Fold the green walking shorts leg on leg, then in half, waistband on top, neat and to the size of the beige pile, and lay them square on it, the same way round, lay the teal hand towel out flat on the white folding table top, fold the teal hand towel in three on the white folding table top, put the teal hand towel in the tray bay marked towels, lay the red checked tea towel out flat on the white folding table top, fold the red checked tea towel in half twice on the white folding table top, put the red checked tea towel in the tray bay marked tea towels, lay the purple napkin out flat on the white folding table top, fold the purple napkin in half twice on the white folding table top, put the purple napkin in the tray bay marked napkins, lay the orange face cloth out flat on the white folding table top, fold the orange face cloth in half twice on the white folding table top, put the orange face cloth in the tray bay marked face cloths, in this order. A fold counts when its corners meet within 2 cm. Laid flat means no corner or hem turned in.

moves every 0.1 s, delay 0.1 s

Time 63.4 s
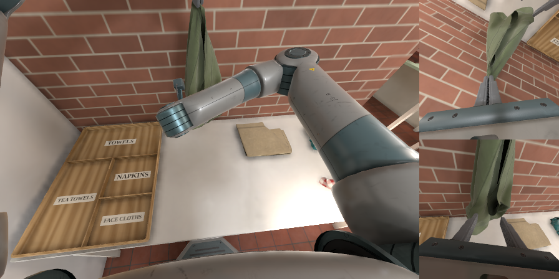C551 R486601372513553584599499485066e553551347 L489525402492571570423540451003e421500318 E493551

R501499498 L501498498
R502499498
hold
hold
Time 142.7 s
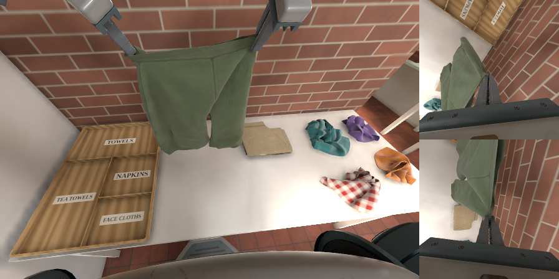C551 R530542366493582556491443582004e613481297 L445542358505582557427464558003e365510293 E493551

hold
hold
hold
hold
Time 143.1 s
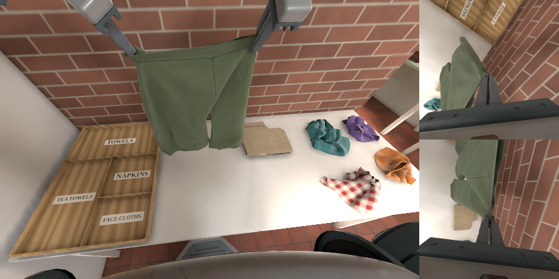C551 R530542366493582556491443582004e613481297 L445542358505582557427464558003e365510293 E493551

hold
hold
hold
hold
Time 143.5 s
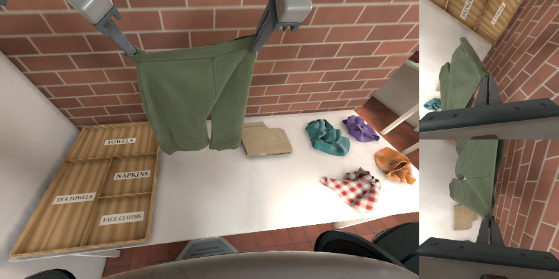C551 R530542366493582556491443582004e613481297 L445542358505582557427464558003e365510293 E493551

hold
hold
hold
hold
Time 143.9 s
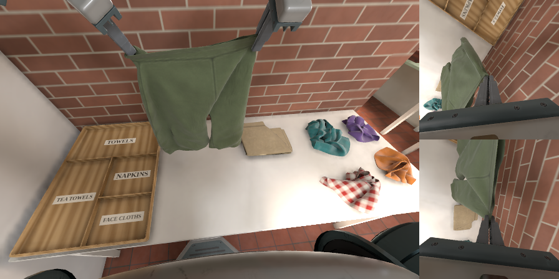C551 R530542366493582556491443582004e613481297 L445542358505582557427464558003e365510293 E493551

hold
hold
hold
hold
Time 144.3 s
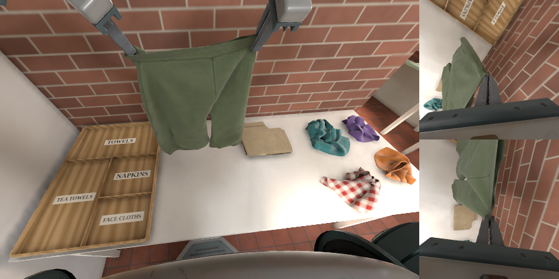C551 R530542366493582556491443582004e613481297 L445542358505582557427464558003e365510293 E493551

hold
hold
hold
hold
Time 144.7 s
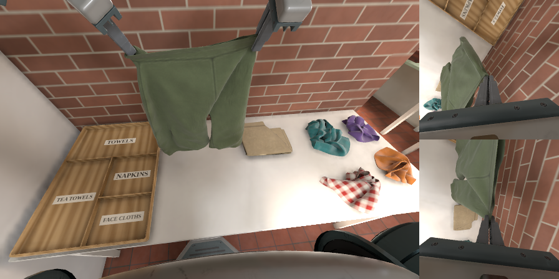C551 R530542366493582556491443582004e613481297 L445542358505582557427464558003e365510293 E493551

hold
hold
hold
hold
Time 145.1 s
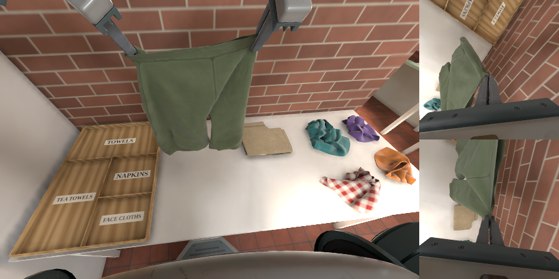C551 R530542366493582556491443582004e613481297 L445542358505582557427464558003e365510293 E493551

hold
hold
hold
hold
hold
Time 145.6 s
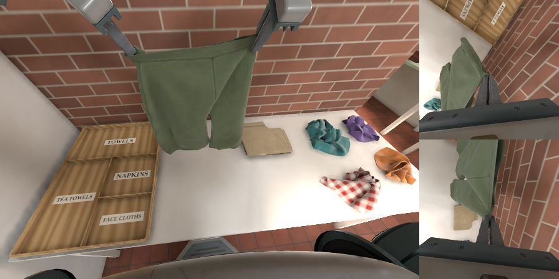C551 R530542366493582556491443582004e613481297 L445542358505582557427464558003e365510293 E493551

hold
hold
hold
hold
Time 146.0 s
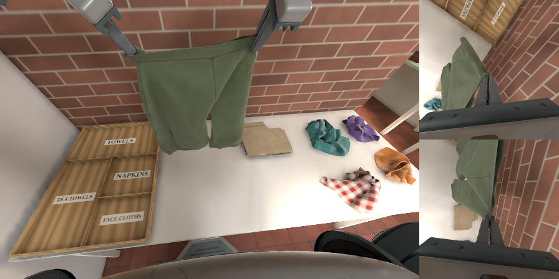C551 R530542366493582556491443582004e613481297 L445542358505582557427464558003e365510293 E493551

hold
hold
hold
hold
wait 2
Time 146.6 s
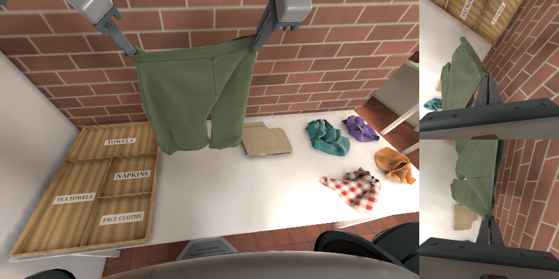C551 R530542366493582556491443582004e613481297 L445542358505582557427464558003e365510293 E493551

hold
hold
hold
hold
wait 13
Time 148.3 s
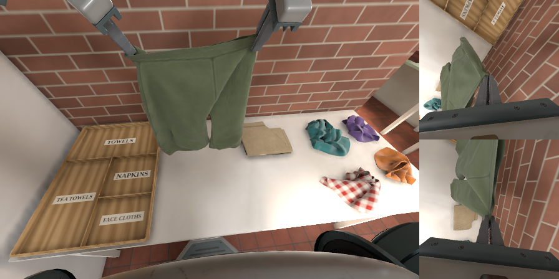C551 R530542366493582556491443582004e613481297 L445542358505582557427464558003e365510293 E493551

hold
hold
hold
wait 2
B493500500
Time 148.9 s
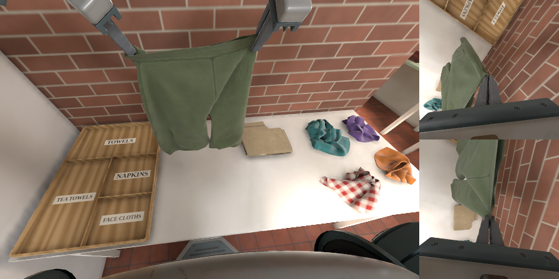C551 R530542366493582556491443582004e613481297 L445542358505582557427464558003e365510293 E493551

B479500499
B464500498
B458500498
B462500498
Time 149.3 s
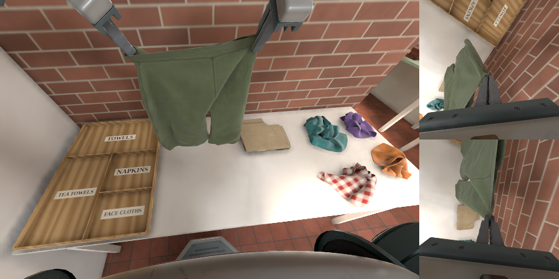C552 R530543365494583556491444582004e613480296 L445543356505582556427465558003e365510292 E493551

B475500499
hold
hold
hold
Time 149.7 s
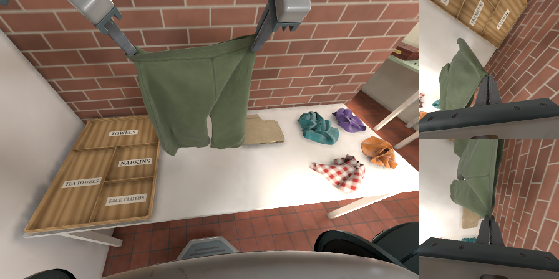C551 R529542367493582557491443581004e613481300 L445542359504582557427464557003e364511295 E493551

hold
hold
hold
hold
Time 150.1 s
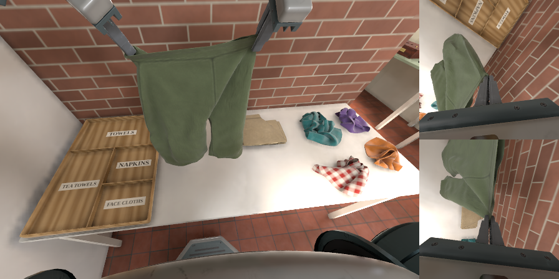C551 R530543366493582556491443582004e613481296 L445543357505582557427464558003e365510292 E493551

hold
hold
hold
hold
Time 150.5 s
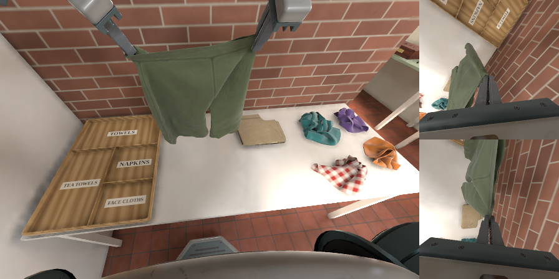C551 R529543366493582556491443582004e613481297 L445543358505582557427464558003e365510293 E493551

hold
hold
hold
R500500499500500500500 L500499499500500500500
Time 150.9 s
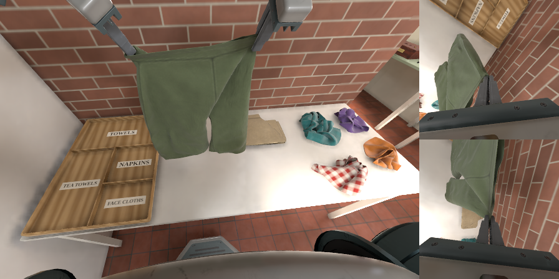C551 R530542366493582557491443582004e613481297 L445542357504582557427464558003e365510293 E493551

hold
hold
hold
R501500505 L497500504501499501500
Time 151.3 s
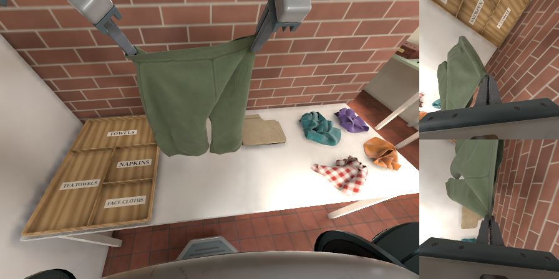C551 R529543366493582556491443582004e613481297 L445543358505582557427465558003e365510293 E493551

R500502512502501500500 L496501510
R499504522503501500500 L494503520502499502500
R497506529503501500500 L493505528503499502500
R496506533504500501500e491507516 L491506533504498503500
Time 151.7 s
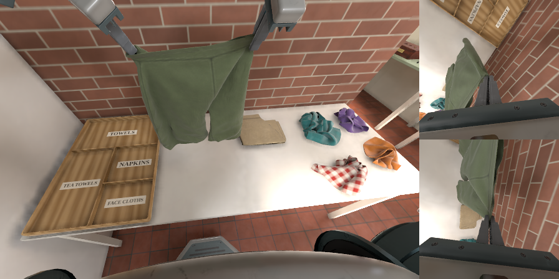C551 R528543372493581558491442581004e611482301 L444543363504581558427463557003e365512295 E493551

R496507534504500501500 L490506534504498503500
R496505535505500501500 L490505533504498503500
R497505535 L490505532505498502500
R497505535505501500500 L490505533505498502500
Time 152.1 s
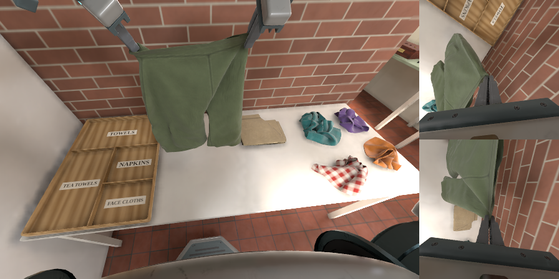C551 R526545381493579560491439579004e609483303 L442545372502579561427460555003e366514296 E493551

R497507536505501500500e488509518 L490506534505498502500
R496507536505501501500e487508517 L489506535504498503500
R495506535505501501500 L489506534504498503500
R496505535505501501500 L488506534504498503500
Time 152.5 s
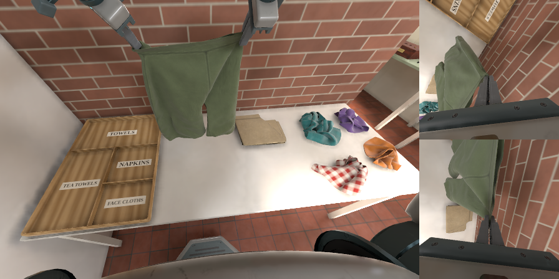C551 R524548393492577564491436576004e604486310 L439548384501576564427457552003e368518300 E493551

R496506534 L488506533504498503500
R496506534505500500500 L488507534505498503500e506507509
R496506534 L488507534505498503500
R496506534505501500500 L488506534505498503500
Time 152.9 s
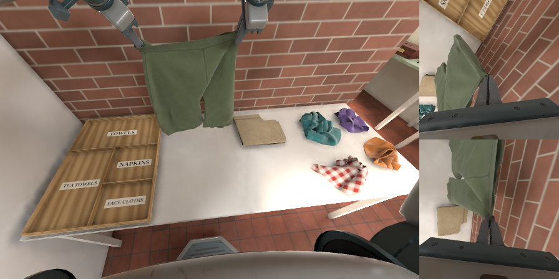C551 R521550404492574567491433573004e600489315 L437550394499574568427453550003e369520302 E493551

R497506534505501501500 L489506533504498503500
R498506534505501501500e486512516 L489506533504498503500
R499506534505501501500 L488505533504498503500
R498506534505501500500 L487504534505498503500
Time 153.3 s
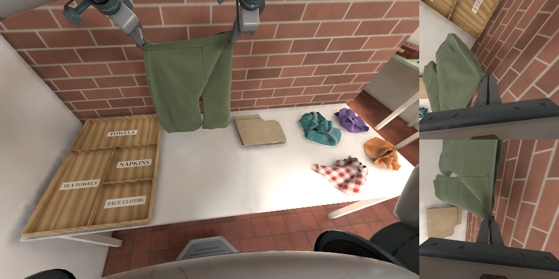C551 R519552414491571570492430571004e595492320 L434552405497571570427450547003e372522305 E493551

R497506533505501500500 L487504535505498503500
R497506534505501500500 L487504535505498503500
R497506534 L488504535504497503500
R497506534505500501500e483515517 L488504534504497503500
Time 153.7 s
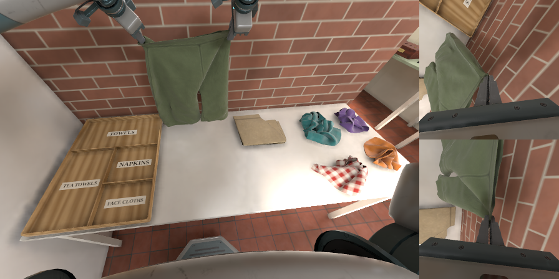C551 R517553423492569572492427568004e592494323 L432553414496568573427448545003e374524307 E493551

R498506533 L488504533504497503500
R499506529505501500500 L489504528504498503500
R500505523504501500500 L490503522
R501503515
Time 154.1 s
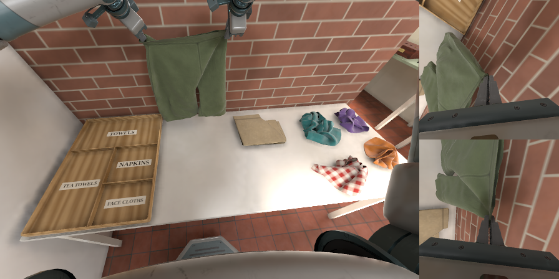C551 R515556434491566575492424565004e586499328 L430555425494565575428445542003e378527311 E493551

L493500506502498502500
hold
hold
hold
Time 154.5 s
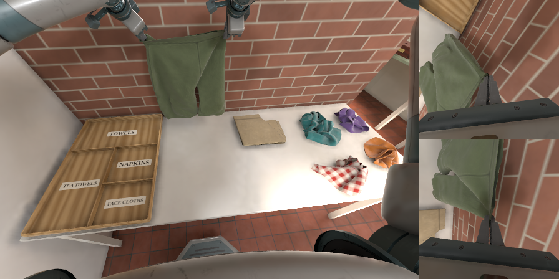C551 R514556436491565576492424564004e585500329 L429555427493564576428444541003e379528312 E493551

hold
hold
hold
hold
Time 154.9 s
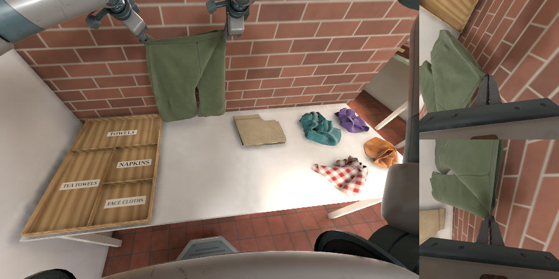C551 R514556436491564576492424564004e585500329 L429556427493564576428444541003e379528312 E493551

hold
hold
L496499499
hold
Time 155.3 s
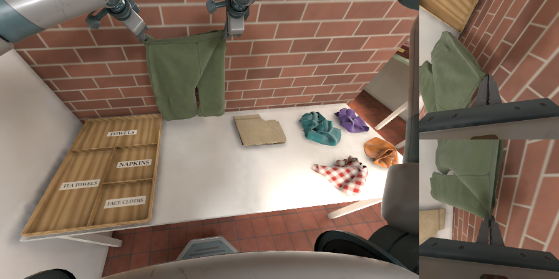C551 R514556436491564576492424564004e585500329 L429556427493564576428444541003e379528312 E493551

hold
R505506496500501500500 L497506495
R505513492 L499514491499499501500
R505523486499501500500 L501524487
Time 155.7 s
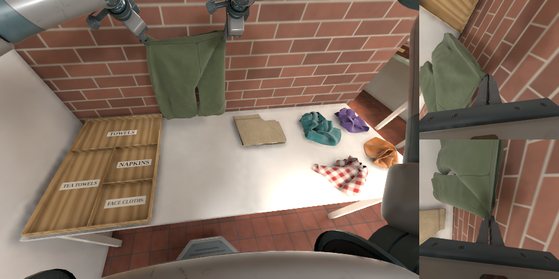C551 R514558435491565576492424564004e585500329 L429557426493564576428444541003e378528312 E493551

R504529482498501500500 L503530485498499501500
R503534480e505509503 L504534482
R504536479498501500500 L505535479498499501500
R505538476498501500500 L504536475497499501500
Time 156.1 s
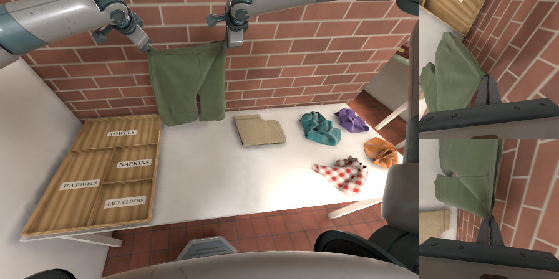C551 R514566431491566575492425565004e587502330 L431566422493565575428444541003e376531311 E493551

R506538472497500500500 L503537472497499500500e491513496
R506539469496500500500 L502538470496499500500
R505538467495500499500 L502539467495499500500
R504539465495501499500e505511504 L502540465494499500500
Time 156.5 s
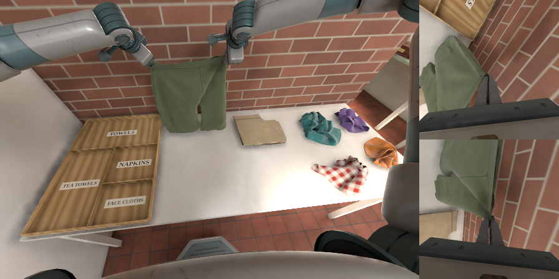C551 R516579422491569572492427568004e591505330 L432579413492568573428446543003e372536309 E493551

R504539464495501499500 L503540463494499500500
R505541460494501500500e513522506 L504541461494500500500
R507541457494500500500e517527506 L504541459494500500500
R508541456494500500500 L504541456494500500500
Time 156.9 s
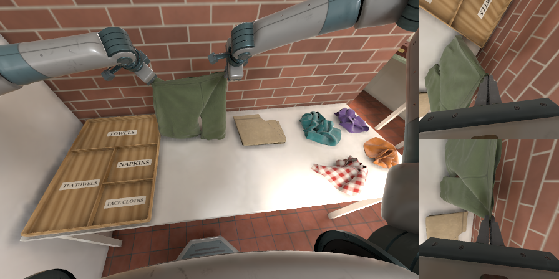C551 R516590412492572569492431572004e593508331 L433590403493572569428449546003e369540308 E493551

R509542456494500500500 L505542454494499500500
R508541455494500499500 L504542452494499500500
R509541455494501499500 L504541452494499500500
R508542455494501499500 L504540453494499500500
